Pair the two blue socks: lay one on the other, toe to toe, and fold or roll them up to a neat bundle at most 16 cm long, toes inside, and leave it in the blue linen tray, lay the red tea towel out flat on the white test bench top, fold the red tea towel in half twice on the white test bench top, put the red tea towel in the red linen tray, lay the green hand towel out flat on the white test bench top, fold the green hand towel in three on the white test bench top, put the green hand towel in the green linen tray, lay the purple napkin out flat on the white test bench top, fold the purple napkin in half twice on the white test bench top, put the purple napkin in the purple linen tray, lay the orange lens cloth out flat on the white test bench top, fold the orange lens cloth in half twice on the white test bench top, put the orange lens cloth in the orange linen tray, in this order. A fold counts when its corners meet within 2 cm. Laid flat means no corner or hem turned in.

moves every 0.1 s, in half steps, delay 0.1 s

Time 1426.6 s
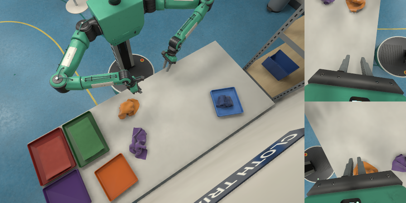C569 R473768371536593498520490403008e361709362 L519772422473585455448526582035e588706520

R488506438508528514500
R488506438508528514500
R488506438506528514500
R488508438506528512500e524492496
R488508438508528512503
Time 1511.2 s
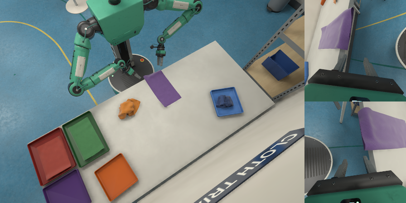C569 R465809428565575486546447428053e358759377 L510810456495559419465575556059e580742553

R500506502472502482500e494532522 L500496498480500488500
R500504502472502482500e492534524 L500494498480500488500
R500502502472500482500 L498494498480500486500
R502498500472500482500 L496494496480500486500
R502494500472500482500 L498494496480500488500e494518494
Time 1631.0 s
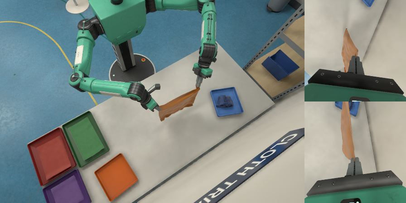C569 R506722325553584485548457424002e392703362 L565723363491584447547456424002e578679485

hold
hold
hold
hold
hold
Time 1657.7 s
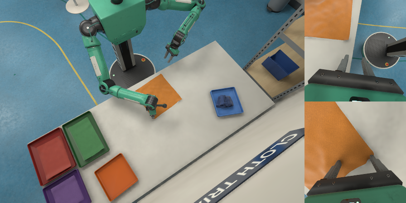C569 R494803346500600500513500401097e411767384 L523783452463588470447507584042e585738551

R496510494500502500504
R496510492
R496512494498500500503
hold
R496512496
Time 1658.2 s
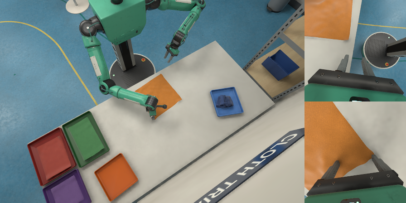C569 R494803345500600500513500401104e411766383 L523783452463588470447507584042e585738551

R496510496
hold
R496512498
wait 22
R496506498
R496500498
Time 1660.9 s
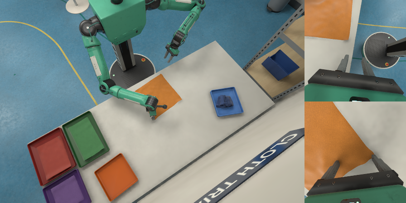C569 R495803345500600500513500401104e411766383 L523783452463588470447507584042e585738551

R494488500
R494476502
R492466506
R490462512500500500496
R486462518
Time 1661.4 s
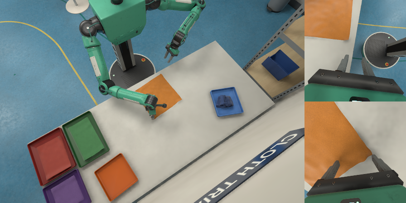C569 R493797346500600499513499401100e410765382 L523783452463588470447507584042e585738551

R486466520e486492492
R488480514e490492492
hold
hold
hold
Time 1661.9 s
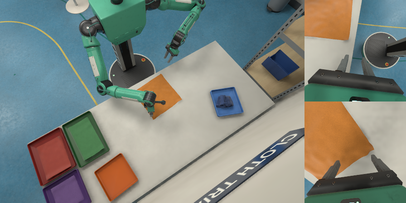C569 R491793348500600499513499401100e408764381 L523783452463588470447507584042e585738551

R500498518500496500503
R500498538500490500493
R500498558500482500500e490510504
R500500572500478500495e484500496
R502500580502476500500e488502498
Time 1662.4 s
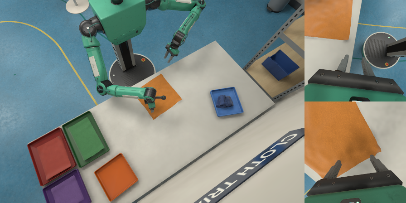C569 R492792357500600499522499402088e407765382 L523783452463588470447507584042e585738551

R502498580502476500495e494500500
R504500580502476500500e500504502
R504502580502476500496e500500500
R504508580502476500500e502506504
R500512576500478500497
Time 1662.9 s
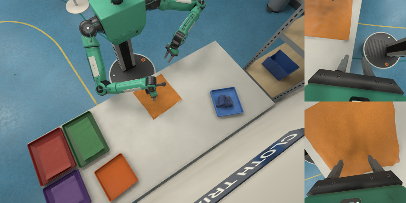C569 R493793379500600500543500410079e404766381 L523783452463588470447507584042e585738551

R498524574500480500500
R496532568502482500500
R496534546502488500500
R496532522
R496518506
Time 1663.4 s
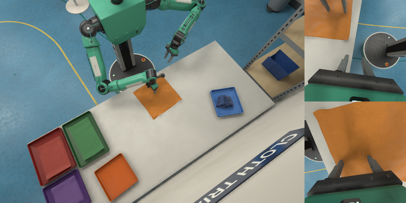C569 R493801395500600500556500417076e404771385 L523783452463588470447507584042e585738551

R496506502
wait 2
R498500500
R498502500
R498504500
hold
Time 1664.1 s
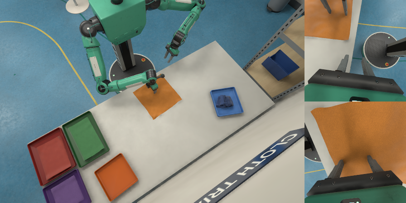C569 R493803395500600500556500417076e404772386 L523783452463588470447507584042e585738551

R498504502
hold
hold
R496502506
R494504510500502500500
R494504512500504500500
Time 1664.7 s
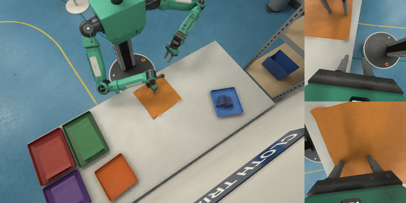C569 R493803396500600500556500417076e404772386 L523783452463588470447507584042e585738551

R492502516500504500500
R492502518500504500500
R492502518500504500500
R492504518500504500500
R492504518500504500500
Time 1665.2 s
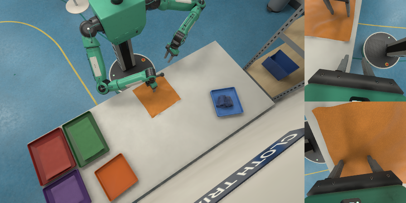C569 R492803400500600500553500415076e403774387 L523783452463588470447507584042e585738551

R492502518500504500500
R492502516500504500500
R494504512
R494504508500502500500
R496502506
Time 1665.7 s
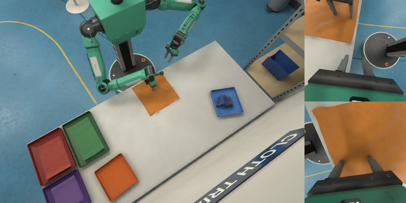C569 R491803403500600500550500414076e403775388 L523783452463588470447507584042e585738551

hold
hold
R496494502
R496486502500500498497
R488476498502500496500
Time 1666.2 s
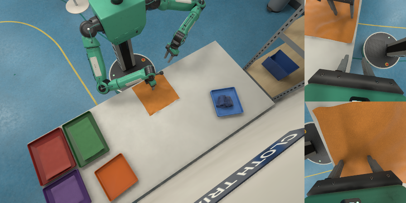C569 R490802403500600500550500413074e403775388 L523783452463588470447507584042e585738551

R476470494504500494496
R462460492506498488500
R450454492508498484495
R438458490508498482500
R432468492506498482495
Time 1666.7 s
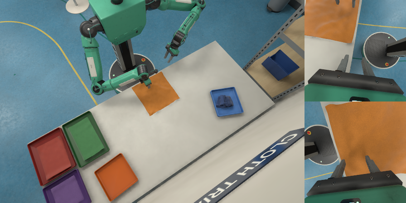C569 R482793401510599505551499414064e394774386 L523783452463588470447507584042e585738551

R432474494506496480500
R432476496506496480495
R430476494506496482500
R428476494506496482495
R426480496508498482500
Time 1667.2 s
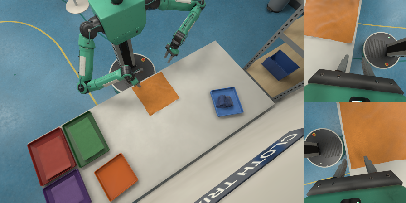C569 R462785399529595511553494416049e362773388 L523783452463588470447507584042e585738551

R426486496508498482495
R424492496508498484500
R426496498508500486500
R440500498508500490500
R458500500506498492500
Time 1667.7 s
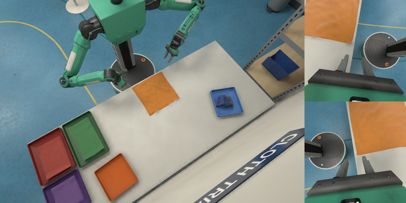C569 R443783398541589518553493415044e332764397 L523783452463588470447507584042e585738551

R478500500
R492500500500500498503
hold
R498498502500500500495
R498498502
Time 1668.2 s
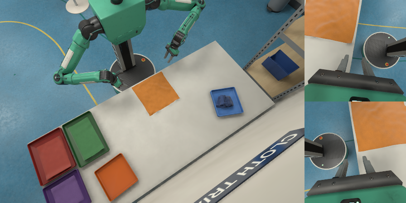C569 R440783398543588520553493416042e328761399 L523783451463588470447507584042e585739551

hold
hold
hold
hold
R500500502
hold
R500500502
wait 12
R502510514 L482508498
R506524530 L464518494
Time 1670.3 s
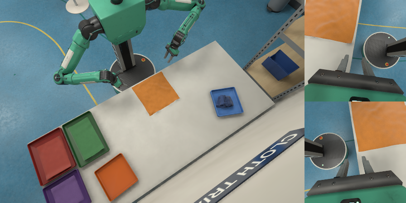C569 R440784398543588520553493416042e328761399 L523783451463588470447507584042e585738551

R510542542 L444530490
R510556548494500496500 L434540488498500498500
R504566540486500490500 L440552492492500494500
R494568528478500486500 L454560500486500492500
R492556518474500484500 L470566508480500488500
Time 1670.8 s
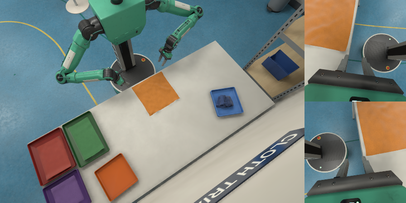C569 R442796408546587516553487416042e326767406 L510792449465588468447510584042e582751542

R496540512474500484504 L482562512474500484504
R498524506474500484500 L490544510472500482500
R498512502474502484500 L496522504472500482500
R498508500474502484500e472494536 L500512500472500482500
R500508502474500482500 L502508500472500482500
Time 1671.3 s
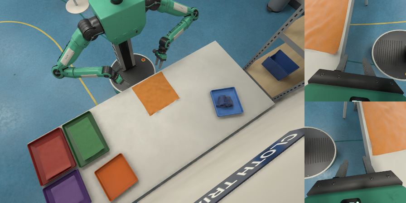C569 R441806410560580494548458423046e315767420 L505806450478582447451538578046e576759552

R500508502472500482500e478510558 L500508502472500484500
R500508502472500484504e482522576 L498508502472500484500
R500504502474500484500e486528588 L500506502472500482500
R502500502474500484500e498544628 L500504500472498482504
R502500500474500482500e510552654 L502500498472498482500
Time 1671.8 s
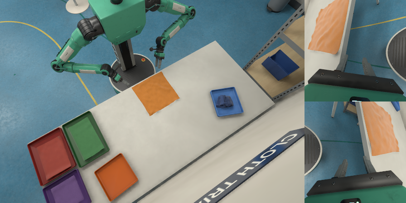C569 R441808411570568478541436435050e311770435 L505808450489570429458561567046e571762559

R500498498474502484505e516542646 L502496498472500482504
R500496496474502484500e518526620 L502496498472500482500
R502494494472502484503e518514598 L502494496472500484504
R500494496472502482500e514508578 L502492496472500484500e476512526
R500494498474500482504e510504562 L502494498472500482504e474516524
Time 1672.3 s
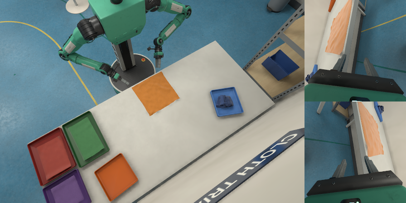C569 R442808410579549463530417453058e314779468 L506808449499550414470582548058e564766568

R500492496474500484500e510502546 L502492498472500482500e470518526
R504492496476500484504e512502532 L502492494474500482504e468518522
R518494488480500486500 L502494480478500486500e472524506
R534496476486502490500 L506496464482500490500e480530486
R552498462e560554490 L512498440
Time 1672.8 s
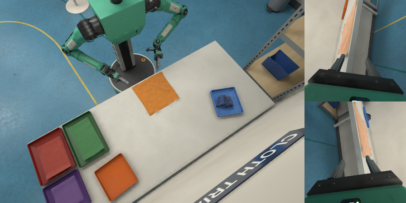C569 R445806407585526454516405475066e320783478 L507806446505527404484595526066e556773572

R560498456498500498500e574562488 L516498424
R554500462e568552488 L512498432
R538502472500500500492e552536494 L508498452500500500492
R514502486e528516498 L506502480
R496508494500500500494e506504502 L504508500500500500486
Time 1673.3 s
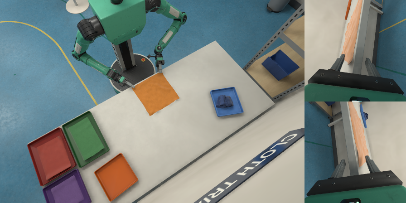C569 R457806398585524453514404477058e334793476 L510806431505524403485596523066e556778561

R492508500e500500504 L502510506
R496508500e504502504 L500508502500498500484
R500506500e506502506 L500506500
R500506500e508502506 L500506500
hold
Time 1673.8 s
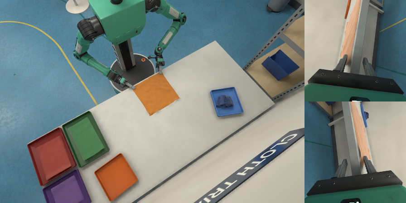C569 R457809397585524453514404476052e335794477 L511808430506524403485596523050e556779561

R498502500500500500503
hold
R498502502500500502496
R500498502
hold
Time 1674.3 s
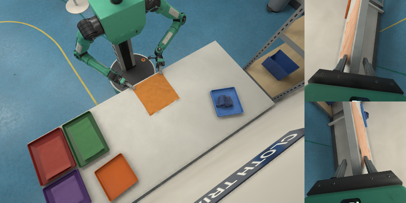C569 R457809397585524453514404477051e336794478 L511809430506524403485596523051e555780562

hold
R494502510 L494500508500502500503
R490502516e492492518 L490500516
R486502520502500500497e492490522 L488496518500500500494
R486500520502500500506e492490524 L488496518
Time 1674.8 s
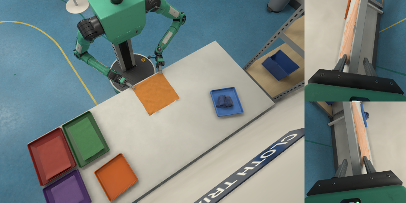C569 R456809399585524453514404477051e334793481 L510809432505524403485596523054e555779563

R488500520e492490520 L486498518
R488502520e490490516 L486500520
R488502520e488488514 L488498520
R488502518e488488514 L490498518
R492498512e494492510 L494494508
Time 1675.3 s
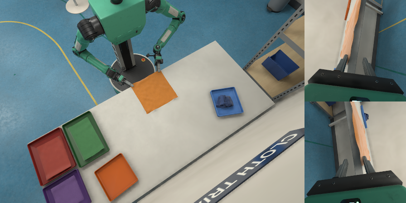C569 R453808404585524453514404477047e332790485 L507808437505524403485596523048e554778567

R496492504500498500490e500498506 L498488502500500500487
R498486500e502500506 L498486500
R498484502500500500479e500498506 L496486504500500500485
R496486506e500496508 L496486506
R494492508502500500489e498496510 L496488508502500500490
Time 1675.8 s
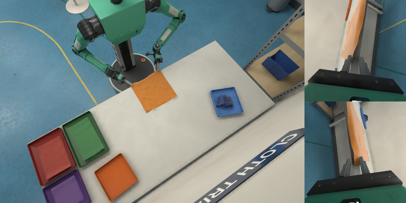C569 R452805405585524453514404477024e332789487 L506806438505524403485596523024e555777567

R496486506500500500500e500498508 L496486504
R498490504500500500494e500498506 L498488502500500500493
R498490502500500500495e502500506 L498488502500500500494
R498492502500500500495e502500504 L500492502500500500495
R500492500e502502502 L500494500
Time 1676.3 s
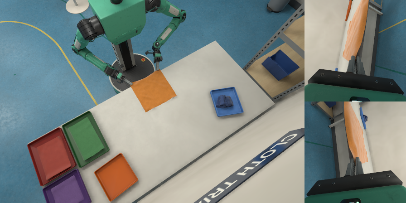C569 R451803406585524453514404477007e332789489 L505803439505525403485596524007e555776567

Re502500500 L498496500
R500498500 L498496498
L498496500
R498496500 L500496502
L500496502
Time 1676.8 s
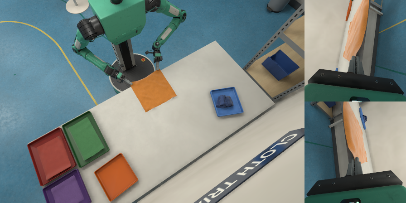C569 R452802406585524453514404477002e332789489 L505802439505524403485596523002e556776567

hold
hold
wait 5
R502492498506500504500 L502494498504500502500
R502486496510500508500 L504486494510500506500
R504480494516500510500e540522510 L506480492516500510500
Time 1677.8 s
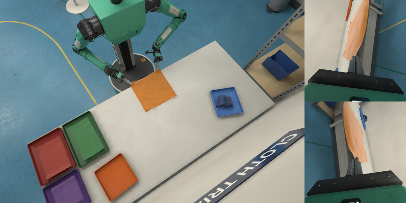C569 R452801405585526454515404475002e333790490 L506801439505525403485596524002e556776567

R506476492520500512500e550528500 L506474488522500514500
R508472486524500514500e562536488 L506474484524502514500
R508474482524502516500e566540470 L508476480524502514500
R510476478524502516500 L512476476524502514500
R512476476524502514500 L512476474526502516500
